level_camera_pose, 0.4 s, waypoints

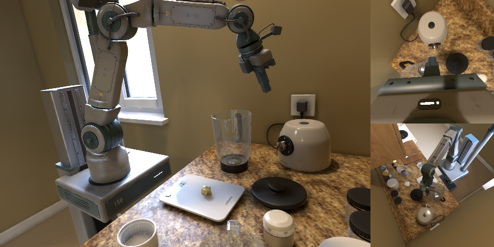R 243 111 705, 36 92 16, 24 7 -97, 0. Camera 406, -3 27 96, 99 12 0
R561528426536592516524507403000

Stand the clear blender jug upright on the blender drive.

R560528426536592516525507403015
